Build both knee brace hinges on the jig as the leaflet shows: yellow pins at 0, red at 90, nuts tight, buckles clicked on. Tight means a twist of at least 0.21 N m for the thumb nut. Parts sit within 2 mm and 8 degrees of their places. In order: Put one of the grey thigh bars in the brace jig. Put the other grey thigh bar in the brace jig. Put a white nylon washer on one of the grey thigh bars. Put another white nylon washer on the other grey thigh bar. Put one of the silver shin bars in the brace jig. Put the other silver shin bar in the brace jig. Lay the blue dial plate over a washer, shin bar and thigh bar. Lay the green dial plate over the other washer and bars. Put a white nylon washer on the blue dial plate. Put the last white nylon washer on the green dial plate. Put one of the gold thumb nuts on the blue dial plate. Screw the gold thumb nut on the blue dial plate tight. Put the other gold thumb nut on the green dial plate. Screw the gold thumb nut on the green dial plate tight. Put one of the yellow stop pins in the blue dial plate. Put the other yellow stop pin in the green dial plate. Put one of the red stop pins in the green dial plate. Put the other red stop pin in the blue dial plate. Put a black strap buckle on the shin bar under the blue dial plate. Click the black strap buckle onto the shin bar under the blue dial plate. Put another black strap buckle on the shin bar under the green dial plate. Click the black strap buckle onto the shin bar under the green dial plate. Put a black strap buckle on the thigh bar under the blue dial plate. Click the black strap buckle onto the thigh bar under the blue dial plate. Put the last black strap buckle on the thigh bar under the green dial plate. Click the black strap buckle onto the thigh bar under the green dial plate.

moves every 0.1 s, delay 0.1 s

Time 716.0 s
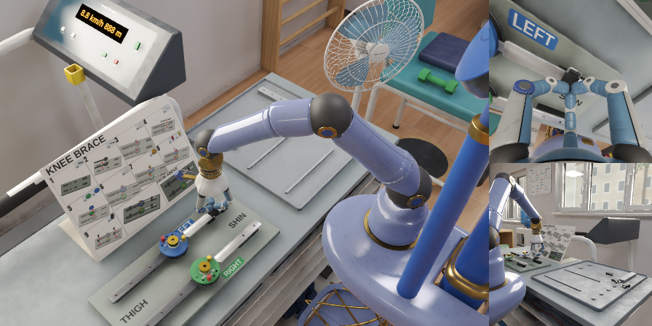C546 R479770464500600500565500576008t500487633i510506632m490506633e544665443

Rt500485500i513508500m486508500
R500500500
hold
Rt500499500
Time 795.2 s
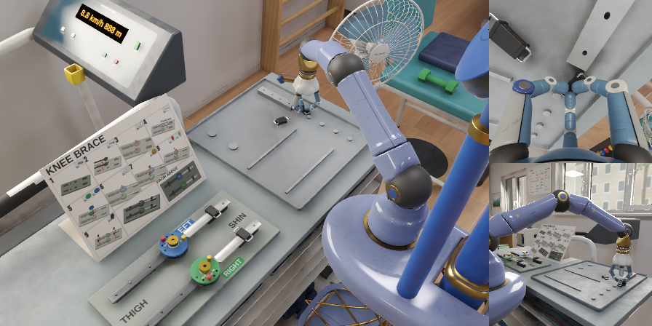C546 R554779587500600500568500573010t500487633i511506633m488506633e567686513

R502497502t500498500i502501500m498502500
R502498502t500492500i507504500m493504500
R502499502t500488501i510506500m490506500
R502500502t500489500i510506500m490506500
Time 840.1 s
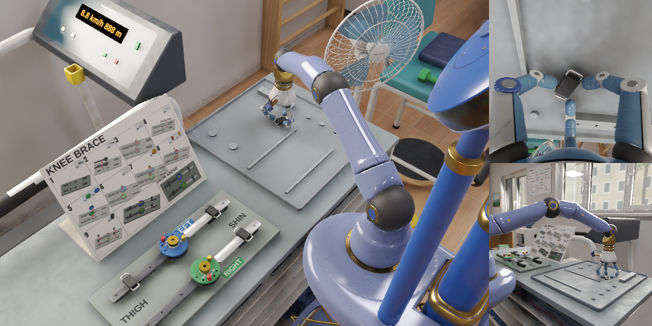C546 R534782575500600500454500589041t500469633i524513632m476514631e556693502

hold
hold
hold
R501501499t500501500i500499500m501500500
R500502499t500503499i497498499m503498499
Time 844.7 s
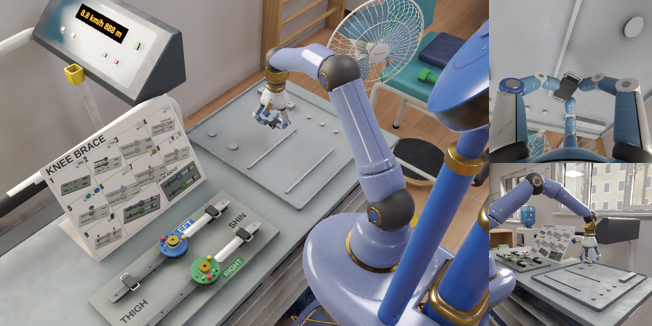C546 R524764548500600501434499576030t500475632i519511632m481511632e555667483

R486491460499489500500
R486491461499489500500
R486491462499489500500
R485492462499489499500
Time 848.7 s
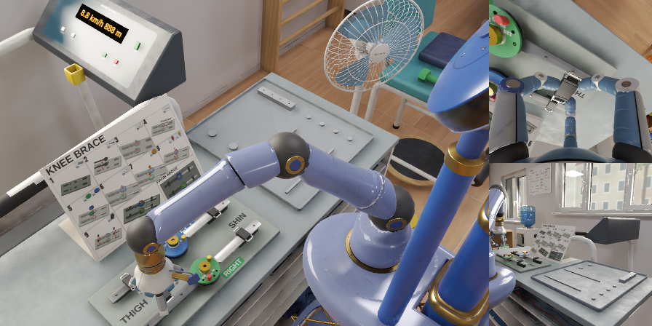C546 R450760389501600501434501425030t500475632i519511632m481511632e521674422

R496506495
R498503498
hold
hold
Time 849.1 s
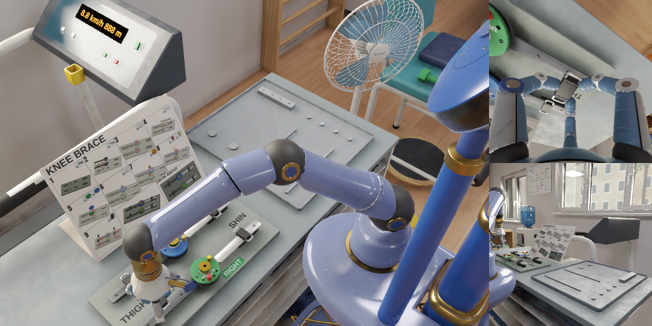C546 R448763387500600500433501425030t500475632i519511632m481511632e519677420

hold
R500501500
R500503500
R500504500
R500505500
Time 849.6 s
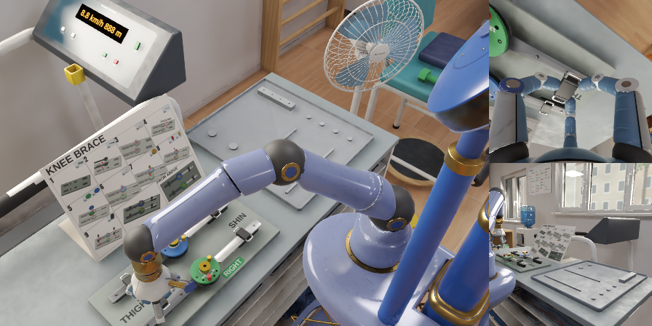C546 R448764387500600500433500425030t500475632i519511632m481511632e519677420

R500505500
R500505500
R500505500
R501505500
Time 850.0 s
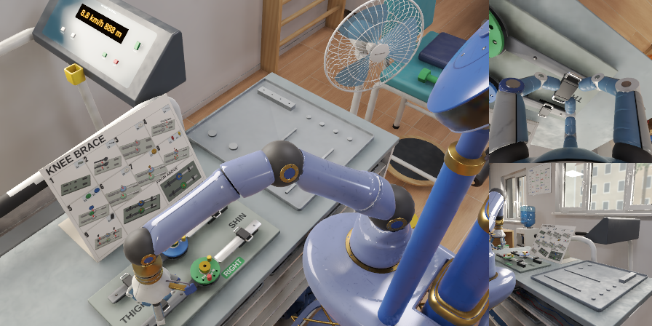C546 R448766387500600500433500425030t500475632i519511632m481511632e518678420

R501505500
R500505500
R500506500
R500506500
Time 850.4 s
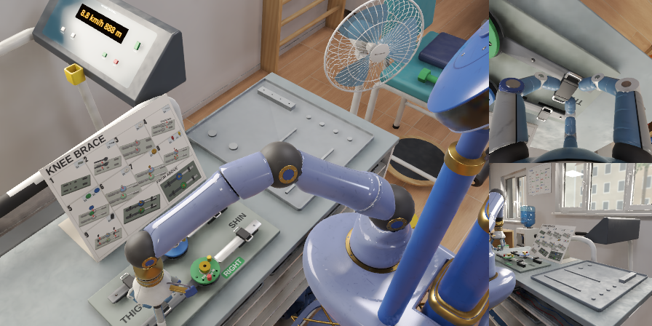C546 R448769387500600500433500425030t500475632i519511632m481511632e518679420

R500505500
R500505500
R500505500
R500505500
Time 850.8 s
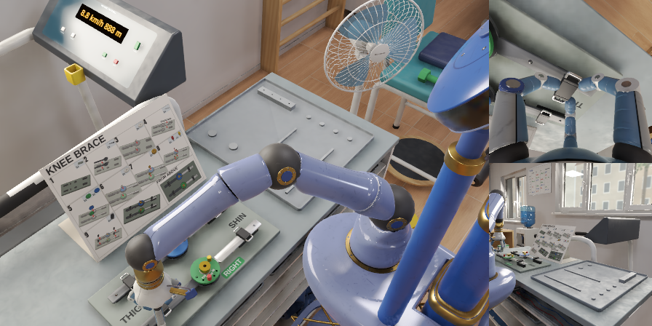C546 R448771387500600500433501425030t500475632i519511632m481511632e517680420

R500505500
R500505501
R500505501
R500504501500501500500
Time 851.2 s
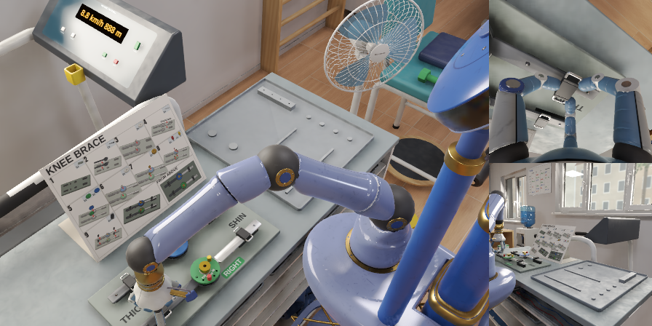C546 R448774387500600500433500425030t500475632i519511632m481511632e516681420

R500503500
R501502500
hold
hold
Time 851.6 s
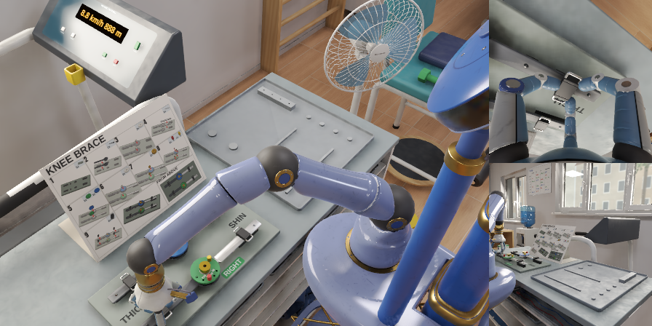C546 R448775387500600500433501426030t500475632i519511632m481511632e516681420

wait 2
R500501500
R500502500
R500502500
R500502500
R500502500
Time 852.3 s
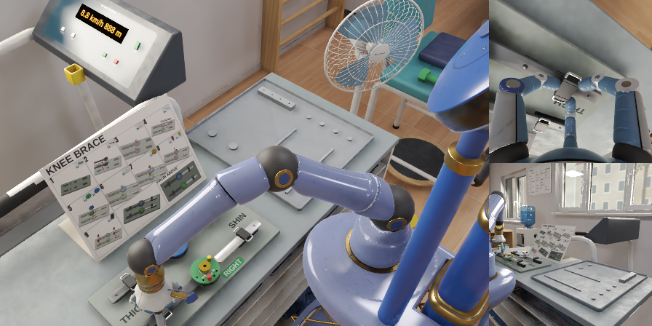C546 R448776387500600500433500426030t500475632i519511632m481511632e516682420

hold
R501501500
hold
R500502500
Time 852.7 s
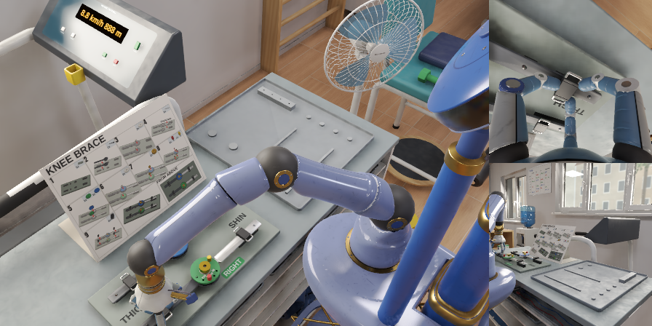C546 R448776387500600500433500426030t500475632i519511632m481511632e516682420

R500500500
hold
hold
hold
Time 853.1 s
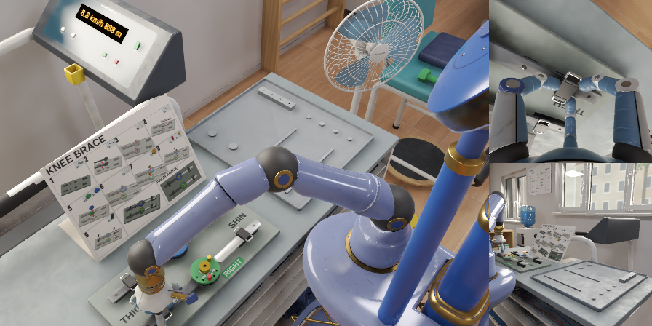C546 R448776387500600500433500426030t500475632i519511632m481511632e516682420

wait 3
R500499501
hold
hold
R500500500
hold
hold
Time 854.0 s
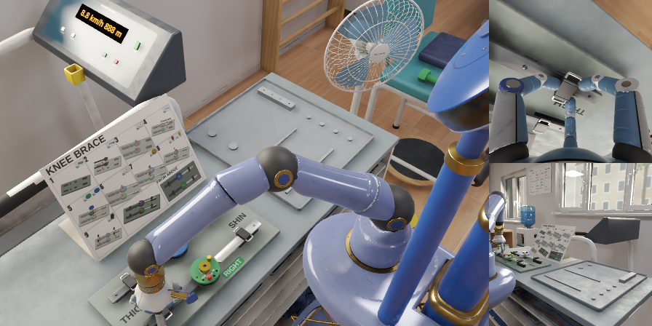C546 R448776387500600500433500426030t500475632i519511632m481511632e516682420

hold
R500501501
hold
hold
R501501500
hold
R500500500
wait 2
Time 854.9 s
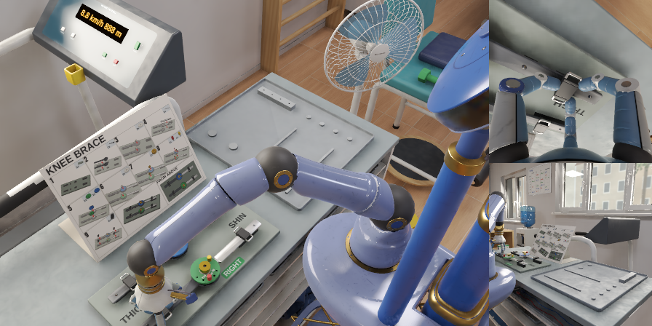C546 R448776387500600500433501426030t500475632i519511632m481511632e516682420

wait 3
Ri499496499m502496498
R501499501t500503498i500498499m501498499
Rt500499500i500500499m499500500
Ri501500500m499500500
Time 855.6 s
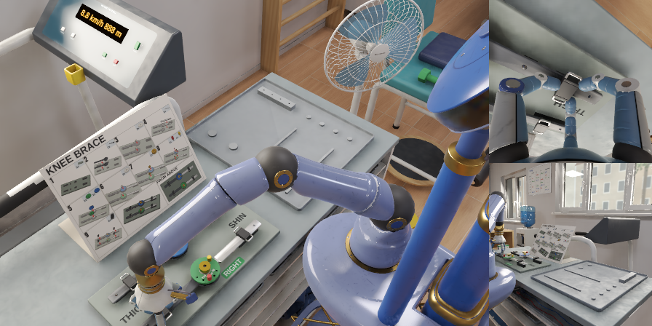C546 R448776387500600500433500426030t500475632i519511632m481512632e516682420

Ri500499500
R500499500i501500500
Rt500498500i502500500m498500500
R501499500t500496500i504501500m496501500
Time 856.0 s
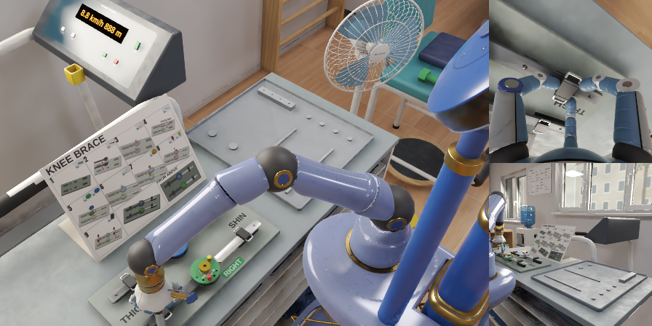C546 R448776387500600500433501426032t500474632i520512632m480512632e516682420

hold
Rt500499500i504501500m497501500
Rt500501500i501500500m499500500
hold
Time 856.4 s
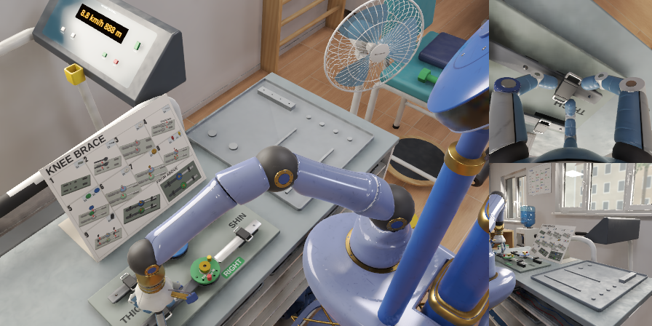C546 R448776387500600500433500426040t500471632i524513632m476513632e516682420

R500499500i499500500m501500500
R500497500
R500495500
R500493501i501501500m499500500
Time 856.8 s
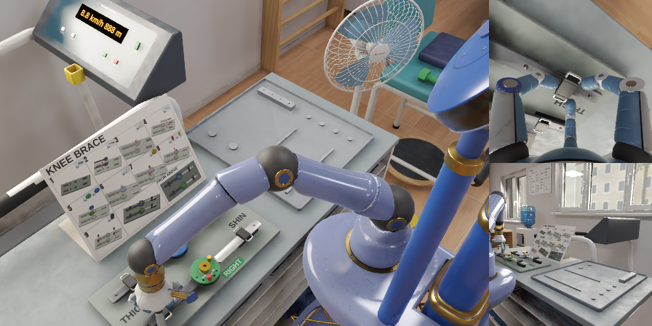C546 R448775387500600500433501426038t500472632i523513632m477513632e516682420

R501492502t500501500m499500500
R502492503
R502493503i500500501
R502495502t500502500i498499500m502499500
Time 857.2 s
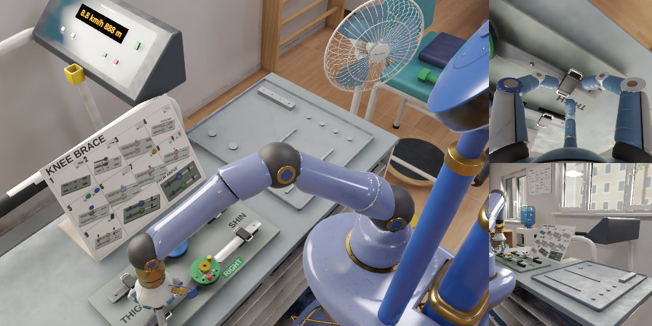C546 R449772388500600500433500426039t500472632i524514632m476513632e517680421

R502497502t500504499i495497498m505498498
Rt500501500i499499500m501499500
Ri501500501m499501501
hold
hold
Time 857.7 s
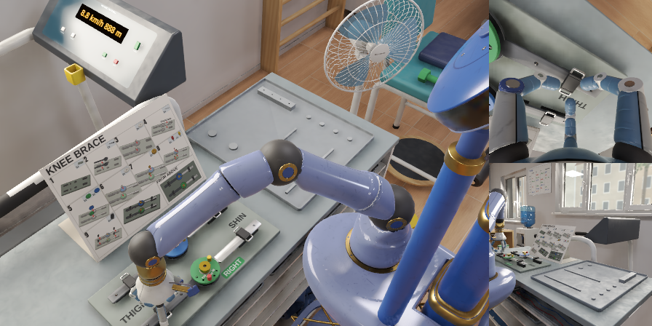C546 R449771389500600500433500426036t500474632i523513633m478513632e518679421

R500501500t500503500i497499500m503498500
R500502499t500508500i493496500m507496500
R500502499t500512500i489494500m510494500
R500502499t500503500i495498500m504497500
R500503499t500502501i495497500m505497500
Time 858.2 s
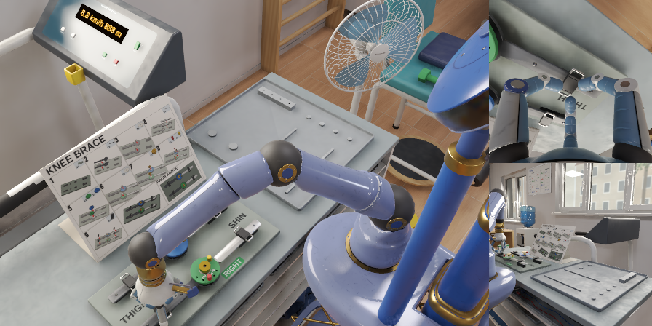C546 R449772389500600500433500426023t500481632i517510633m483510633e517679421

R500503499t500502501i495497500m505497500
Rt500503500
Rt500505500i495497500m505497500
R500501500t500505500i495497500m505497500
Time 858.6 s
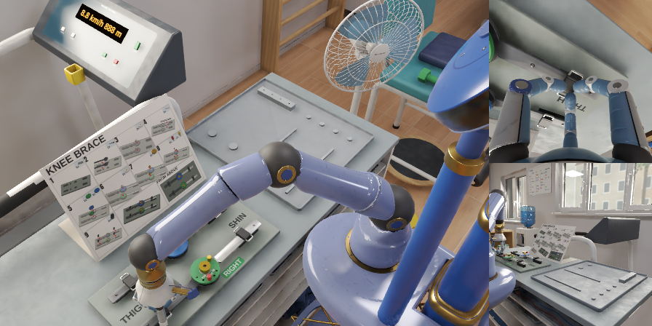C546 R449773388500600500433501426011t500485633i511506633m489506633e517680421

R500502500t500505500i495497500m505497500
R500502500t500505499i495497499m505497499
Rt500505499m504498499
R501502501t500505500
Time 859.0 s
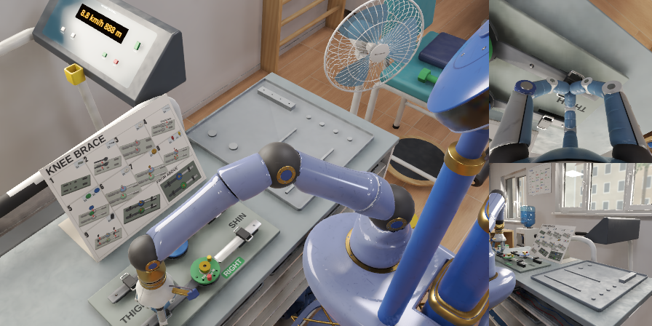C546 R449774388500600500433500426001t500490633i507503634m493503634e517680421

R501503501t500502498i495498496m505498496
R501504501t500508494i487493490m513493490
R500505501t500514488i480488481m520488481
R501505501t500518485i475486474m525486474
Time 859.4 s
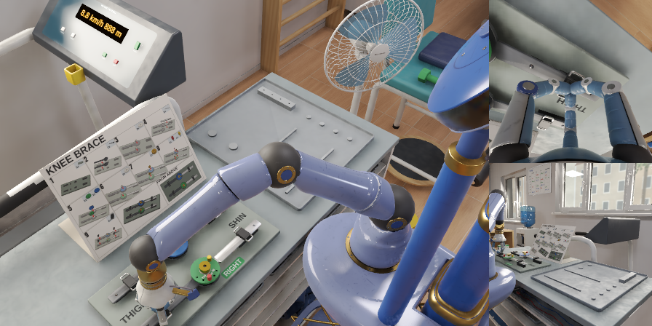C546 R449774388500600500433500426000t500493632i506503633m493504633e517680421

R501506501t500517486i476487476m523487476
R500507501
R500508501
R500509501
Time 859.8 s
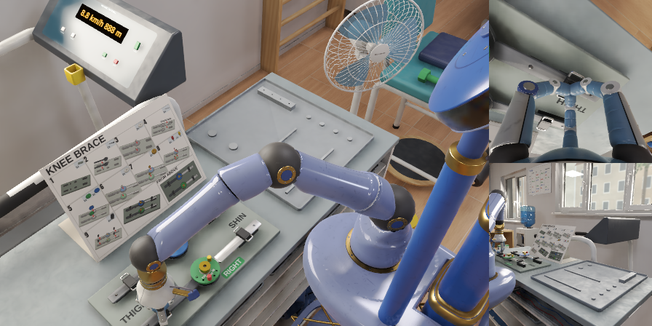C546 R449774388500600500433500426000t500494632i505503632m495503632e517680421

hold
R500510501
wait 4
R500507501
R501503501
R500499501
R500496501t500516487i477487477m523487477
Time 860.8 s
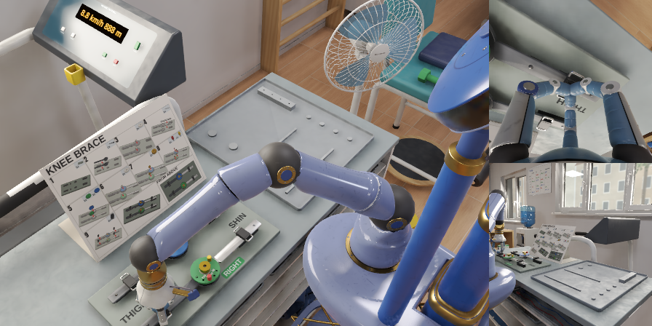C546 R449774388500600500433500426000t500494632i505503632m495503632e517680421

R500494501t500511491i483491484m517491484
R500493500t500504497i493497494m507497494
R499496499t500493501i506504500m494504500
R498498499t500497501i503502500m497502500
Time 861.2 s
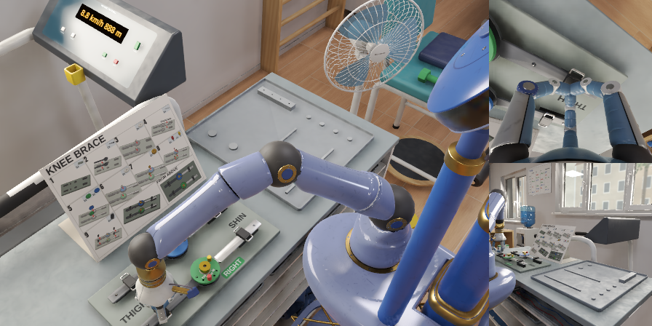C546 R449772388500600500433500426000t500493632i506503633m494503632e517679421

R498500499t500493501i506504500m493504500
Rt500490501i510506501m490506501
Rt500485500i514508500m487508500
R500500500t500486500i513507500m487507500
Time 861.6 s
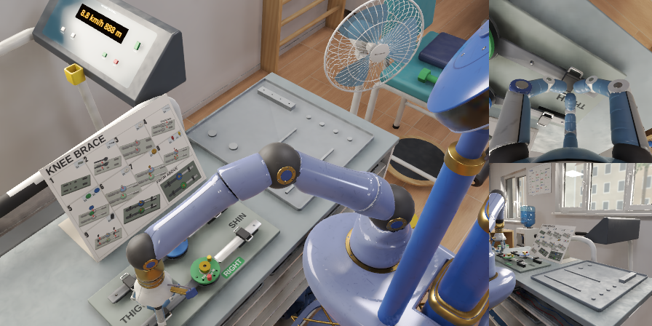C546 R448772388500600500433501426017t500483633i514508633m486508632e517680420

hold
hold
R500500500
hold
hold
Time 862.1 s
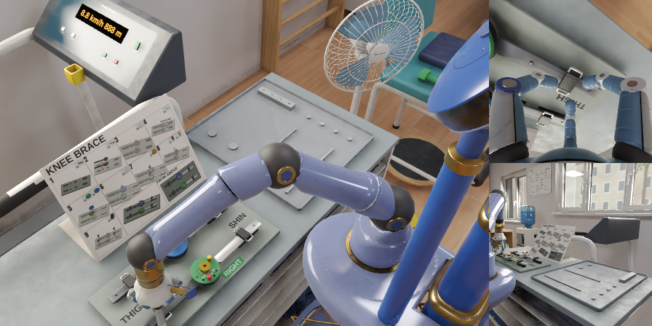C546 R448772388500600500433500426041t500471633i525514632m475514632e517680420

R500501499
R500503499
R500505499
R500505498
R500505498
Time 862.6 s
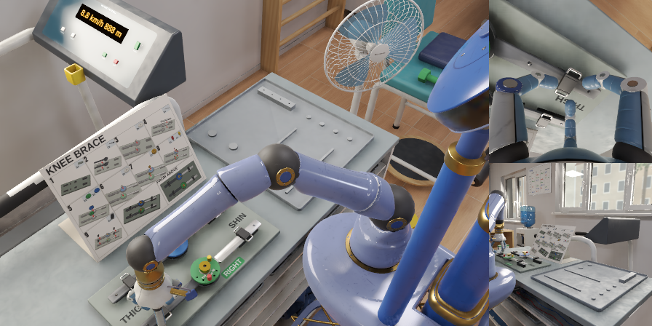C546 R448773387500600500433501426041t500471633i525514632m475514632e517681420

R501506499
R501506500
R500505500
R500503500
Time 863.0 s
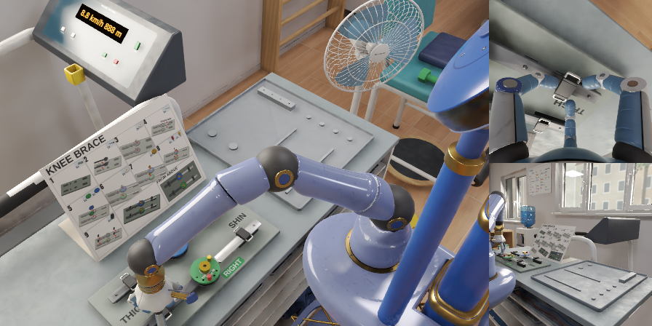C546 R448776387500600500433501426041t500471633i525514632m475514632e516682420

hold
hold
Rt500503500i498500500m501500500
Ri499500500
Rt500504498i496498498m504498498
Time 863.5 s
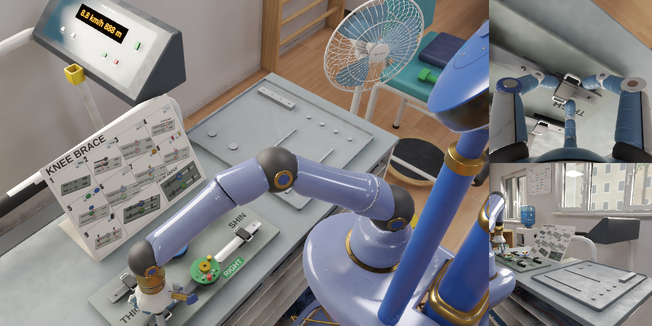C546 R448777387500600500433500426041t500472633i525514632m475514632e516682420

Rt500502499i498499500m503498500
Ri498499499m502499499
Rt500503498i496498498m504498498
R500500500t500505497i493496496m506496496
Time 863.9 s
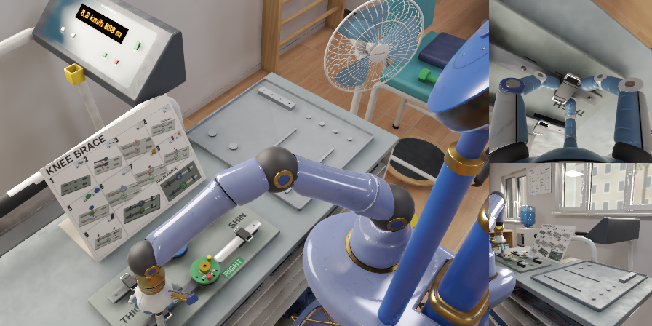C546 R448777387500600500433500426035t500474632i522513632m478513632e516682420

Rm505497497
Rt500506498i495497498m505496498
hold
Rt500507498i496496499m503496499
Rm503496499
Rt500505498i499497500m501497500
Rm500497500
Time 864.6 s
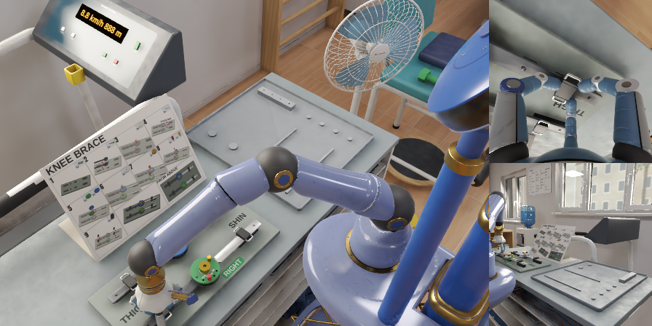C546 R448777387500600500433500426029t500476632i518511631m482512631e516682420

Ri498497499
Rt500506497i497496498m501496499
Rt500507497m502495499
Ri496496497m503495498
hold
Ri496495497m502494498
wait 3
R500499500
hold
R500498500
R500497501t500507496i497495498
hold
R499498501
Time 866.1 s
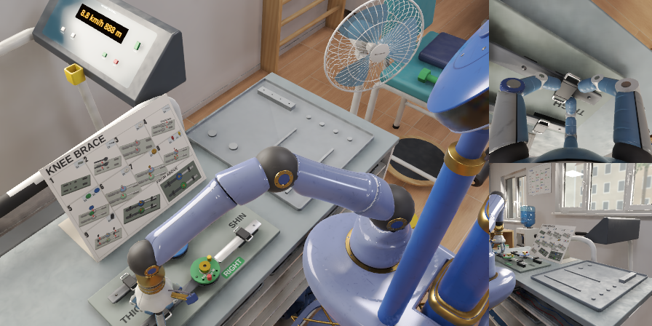C546 R448776387500600500433500426029t500476633i518511631m482512631e516682420

R499497500
Rm501494499
hold
R500499501
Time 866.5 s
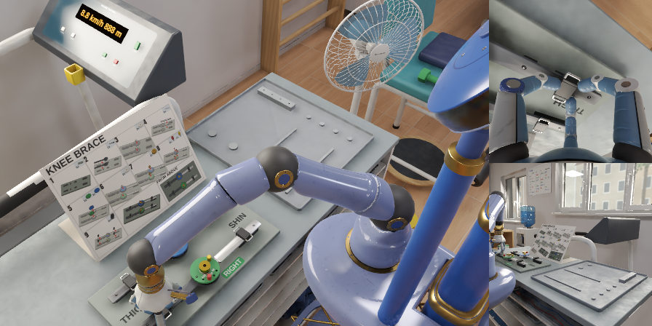C546 R448776387500600500433500426029t500475633i518511631m482511632e516682420

hold
hold
R500499501
R500498501
R500497501
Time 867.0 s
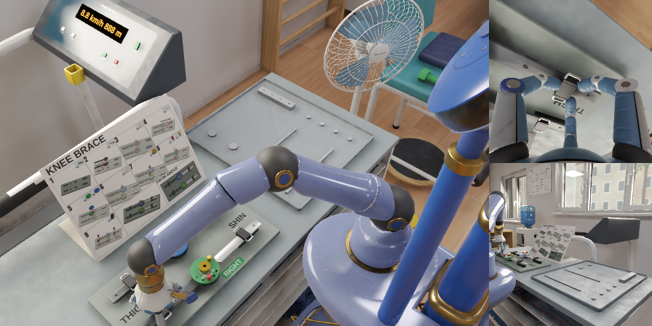C546 R448775387500600500433500426028t500476632i518511631m482511632e516682420

R500496501
R500496500
hold
R500499500
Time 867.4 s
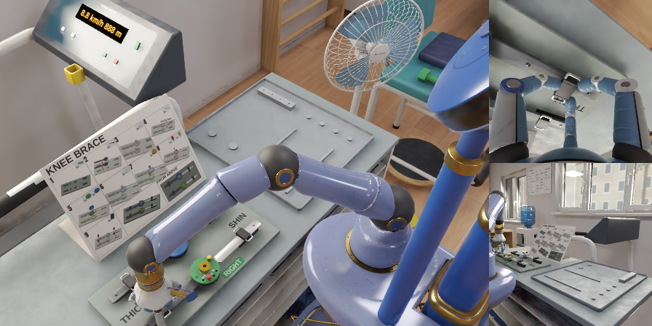C546 R448774387500600500433500426028t500476632i518511631m481511632e516681420

Ri499495498m501494497
hold
hold
hold
R501501500
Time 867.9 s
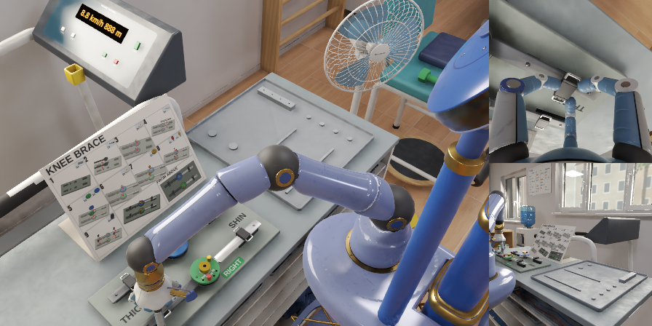C546 R448774387500600500433500426028t500476632i518511631m481511631e516681420

R501502500
R500502500
R500502500
R500502500
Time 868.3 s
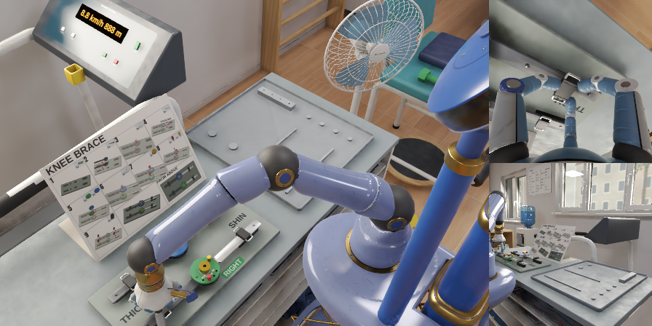C546 R448775387500600500433501426029t500476632i518511631m481511631e516681420

R500502500
hold
R500501500i499494498m501495498
R500502500
